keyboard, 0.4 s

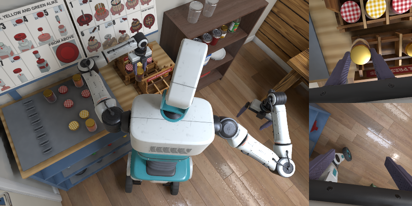R 620 1047 476, 0 100 0, 84 0 -54, 128. L -11 1059 802, 0 100 0, 84 0 54, 50. Base. Camera 2054, 7 88 48, 100 -8 0

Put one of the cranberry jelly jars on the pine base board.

L> d77 f4 w24 x6
